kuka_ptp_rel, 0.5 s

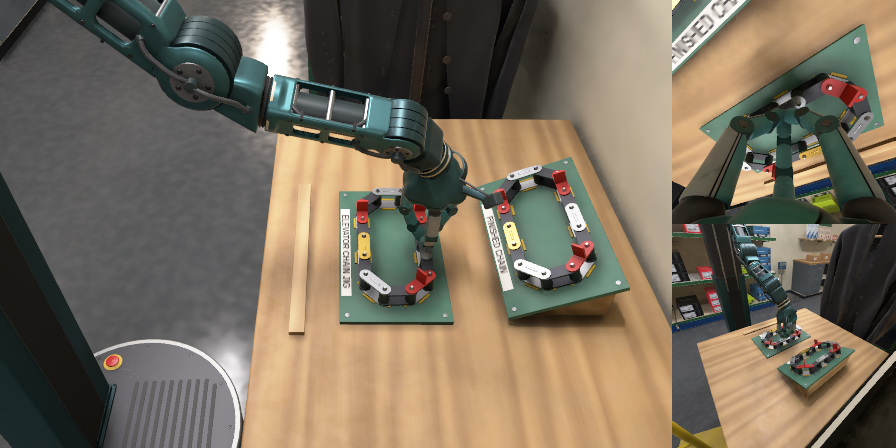R joints 6 39 39 28 -46 135, 635 -21 64, 0 0 -100, -90 -43 0, 0, tips 0 -6 153, 7 4 152, -6 3 153. Torso joints 839. Base. Camera 453 -681 752, 4 71 -70, 100 -5 1

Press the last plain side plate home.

PTP_REL {A1 -2.01, A2 -3.86, A3 12.70, A4 -3.48, A5 -7.62, A6 5.55}
GRIP(1.4)
